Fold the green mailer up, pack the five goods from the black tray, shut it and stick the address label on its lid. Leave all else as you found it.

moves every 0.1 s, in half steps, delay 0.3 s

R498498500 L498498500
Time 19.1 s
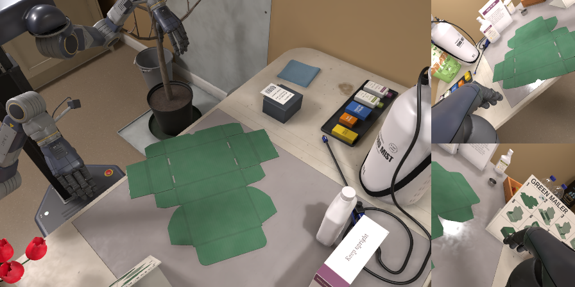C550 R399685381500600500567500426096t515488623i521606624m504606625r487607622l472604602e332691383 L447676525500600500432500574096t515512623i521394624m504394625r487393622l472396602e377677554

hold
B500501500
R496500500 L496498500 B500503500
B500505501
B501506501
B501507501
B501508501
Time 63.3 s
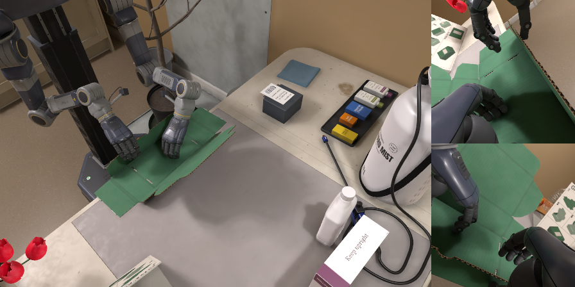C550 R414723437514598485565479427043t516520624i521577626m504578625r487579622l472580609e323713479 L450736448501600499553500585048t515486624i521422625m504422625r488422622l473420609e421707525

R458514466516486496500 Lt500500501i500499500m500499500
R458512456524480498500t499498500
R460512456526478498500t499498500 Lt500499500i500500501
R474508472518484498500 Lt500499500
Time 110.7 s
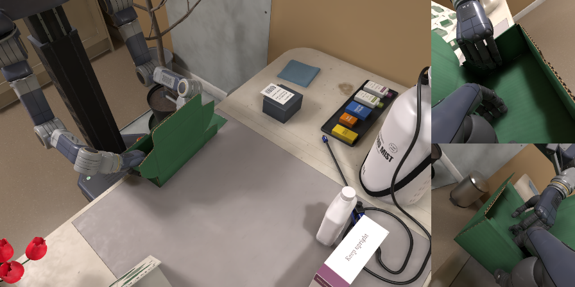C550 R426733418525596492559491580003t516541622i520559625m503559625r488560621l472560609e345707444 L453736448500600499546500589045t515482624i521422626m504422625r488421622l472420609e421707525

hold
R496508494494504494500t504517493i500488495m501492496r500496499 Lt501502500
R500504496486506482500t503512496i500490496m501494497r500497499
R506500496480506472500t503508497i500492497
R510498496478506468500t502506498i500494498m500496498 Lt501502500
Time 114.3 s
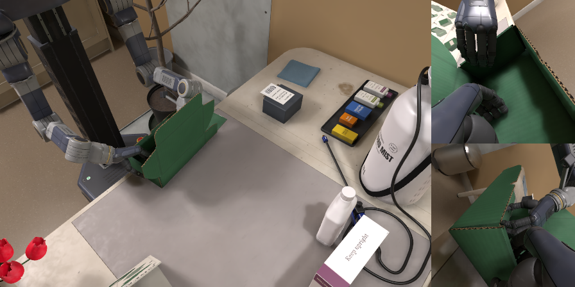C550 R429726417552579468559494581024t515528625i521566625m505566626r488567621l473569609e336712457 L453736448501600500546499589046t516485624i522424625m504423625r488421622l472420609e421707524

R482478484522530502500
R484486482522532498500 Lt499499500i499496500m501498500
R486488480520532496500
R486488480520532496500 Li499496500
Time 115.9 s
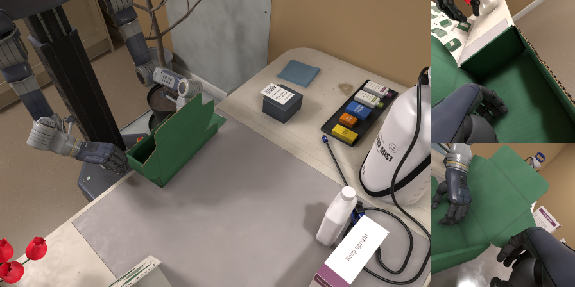C550 R414706404534594493594466499024t515528625i521566625m505566626r488567621l473569609e337712456 L453736448501600500546500589047t515484624i521423625m504422625r488421622l472420609e421707525

R552502456510532486500 Lm499501501
R562504450510534484500 Li500494501
R564504460510530484500
R562504478510524484500
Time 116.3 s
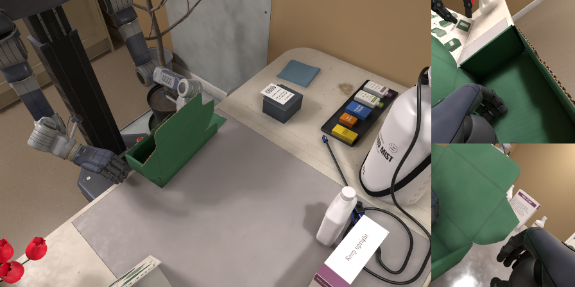C550 R418705398539592495588461472024t515528625i521566625m505566626r488567621l473569609e338712456 L453736448501600500546500589047t515484624i521423625m504422625r488421622l472420609e421707525

R552502508510512486500 Li500493501
R536504540512500488500
R504506554508496492500
R466504552
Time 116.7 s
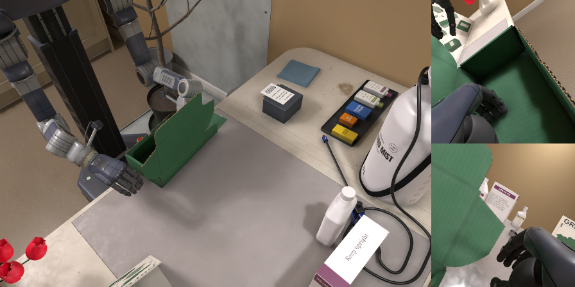C550 R432705389548587494574456450024t515528625i521566625m505566626r488567621l473569609e343710454 L453736448501600500546500589047t515484624i521423625m504422625r488421622l472420609e421707525

R458502558 Li501492500m501500500
R468502564500498502500 Li501491500
R492498570i501499500 Lm501499500
R518492570 Lt499500500
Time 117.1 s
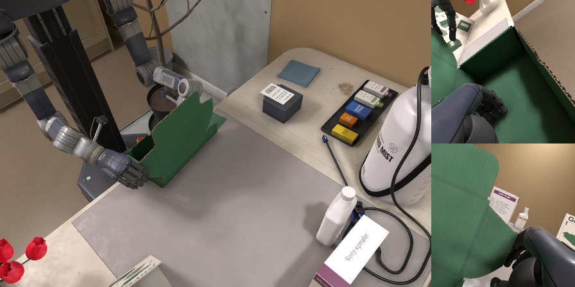C550 R432706398554584499571454447024t515528625i520567625m505566626r488567621l473569609e339712460 L453736448501600500546500589045t515484624i520424626m503423625r488421622l472420609e421707525

R536488562 Li501491500
R540490546i501500500 Lt499501500i501492501
R516494516 Li501492501
R474504482 Lm500500501
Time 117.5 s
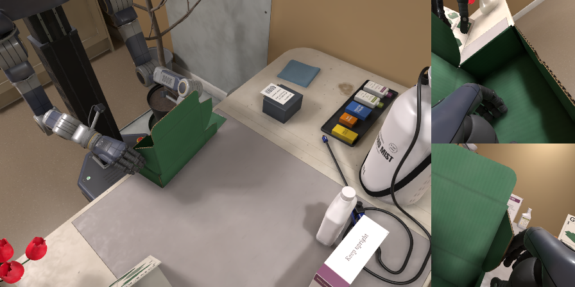C550 R430705411553585499571455447024t515528625i521566625m505566626r488567621l473569609e333714467 L454736448501600500546500589046t516483624i521423625m504422625r488421622l472420609e421707525

R448508460
R442506454i500501500 Li500494501
R438500468
R428496494 Li500495500
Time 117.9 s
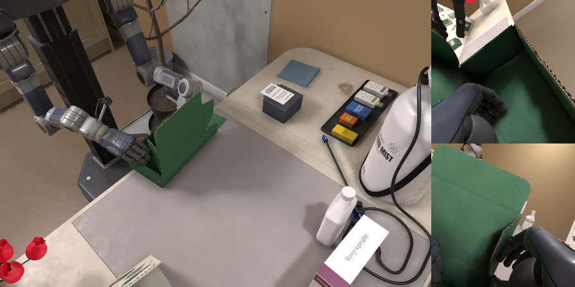C550 R432704415553585499572455447023t515528625i521566625m505566626r488567621l473569609e333714467 L454736448501600500546500589047t515484624i521421625m504422625r488421622l472420609e421707525

R442496506 Li500495500
R474498504
hold
hold
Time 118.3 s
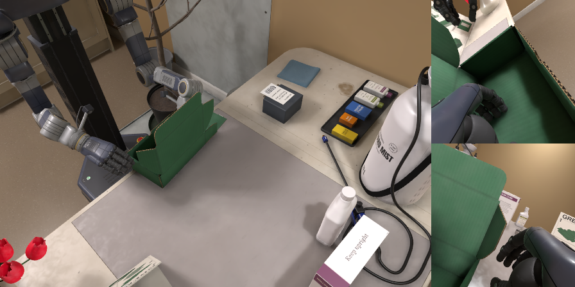C550 R418705409553585499572454448024t515528625i521567625m505566626r488567621l473569609e329714472 L454736448500600499546500589047t515484624i521421626m504422626r488421622l472420609e421707525

hold
Li500496500
Lt501500500
R498500500
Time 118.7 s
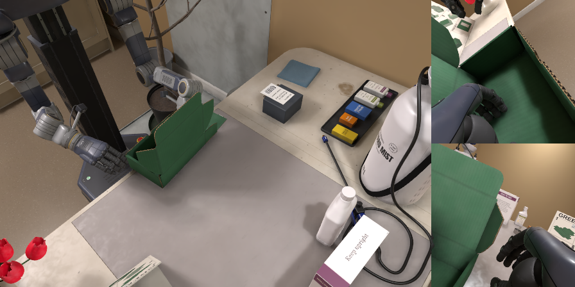C550 R415705409553585499572455448024t515528625i521567625m505566626r488567621l473569609e328714473 L454736448501600500546500589047t515484624i521421625m504422625r488421622l472420609e421707525

Li500497501
hold
R500500500
Rt500499500 Li500497501
R500498504500492504500t500491500i500509500m499509500r500509500l500509500 L496488510504494500500
R498496512498478510500t500488500i500511500m499512500r500511500l500510500 L494446518504488500500
R494494516498470514500r500510500l500509500 L494408522502482498500i500501499e496498490
R490492518498468516500l500504500 L494400528500476500500t499500500i500503499m500500499
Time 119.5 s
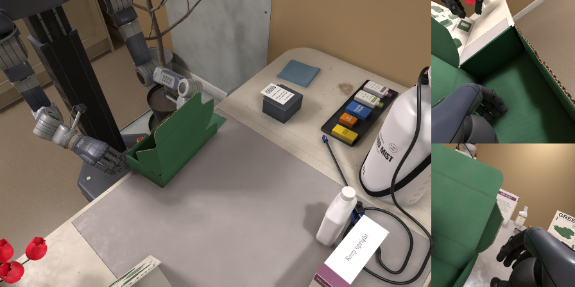C550 R415705409553585500572455448024t515527625i521567625m505566626r488567621l473569609e328714473 L453736448501600499546500589047t515485624i521422626m504423625r488421622l472420609e421707525

R490492520498468516500l500502500 L492418534498472502500i500503499
R494494520498468516500 L494442544496468504500
R498496522496468516500 L496464550494466504500
R498494522496468516500 L496480554492466504500
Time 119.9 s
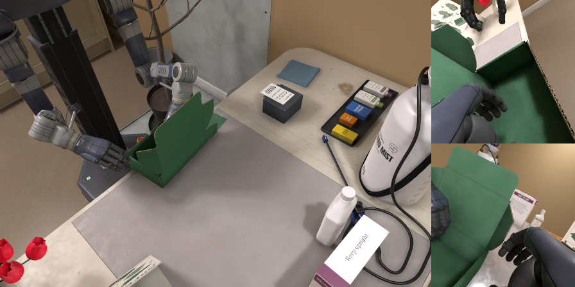C550 R414704412544590508585462464046t515516625i521577625m504578626r487578622l473579609e333714466 L452720452501600500534499594048t515485624i521420626m504422626r488421622l472420609e420707524

R500496524496468516500 L496486554492466506500
R504498526494468516500 L496486554492466506500
R512502526492468514500 L496488552492464506500
R520504528490470512500 L494490550492464504500
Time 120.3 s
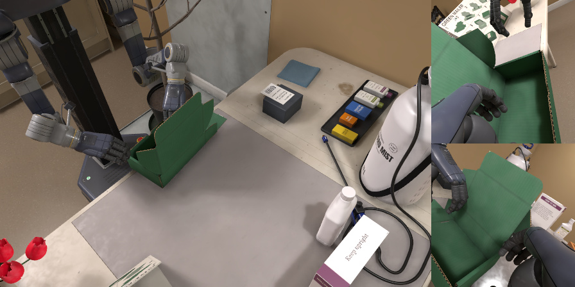C550 R412703417530594515595472487047t515516625i521578625m504578626r487578621l473580609e339712457 L451711462498600495509505599047t515485624i521422625m504422625r488421622l472420609e415710530

R532508530486470508500 L496494548494466504500
R544512532480470506500 L498496544494466504500
R550516534478472504500 L498500540494464504500
R552518536478472504500 L498504538494464504500
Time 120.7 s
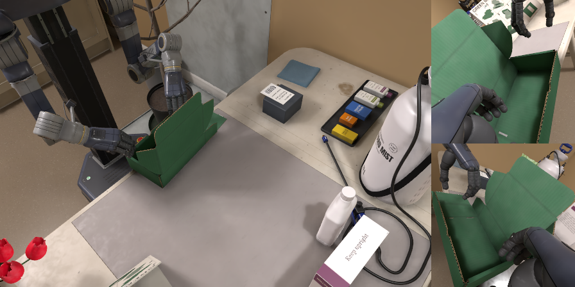C550 R414704422516598514598483512047t515516625i521578625m504578626r487578621l473580609e344709451 L450708473497599488481511598047t515485624i521422625m504422625r488421622l472420609e407713540

R552518536478472504500 L496506536494466502500
R552518534478474504500 L494508534494466502500
R548530530480476502500 L494510530496464504500
R540550526484476502500 L494512528496464504500
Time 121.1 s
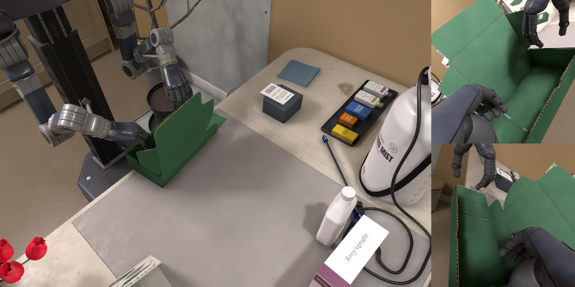C550 R425707429509600502593491535047t515516625i521578625m504578626r487578621l473580609e348707448 L450708482497598482455515588047t515485624i521422625m504422625r488421622l472420609e398714550

R526566518488484500500 L494514528496464502500
R510576510 L494514530496464502500
R500578504 L496510522496474502500
R496574502500500500500 L498504510
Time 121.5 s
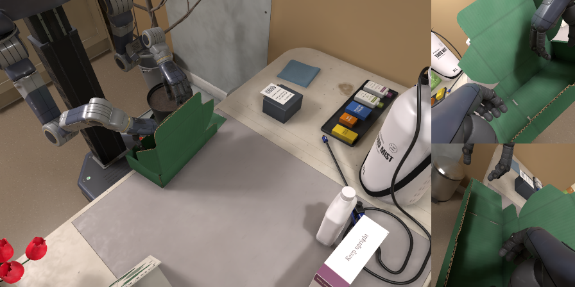C550 R436715435507599488584501554047t515515625i521578625m504578626r487578621l473580609e353706447 L450710489500598478433516572047t515485624i521422625m504422625r488421622l472420609e388712561

R496562500
R498548500
R498530500
hold
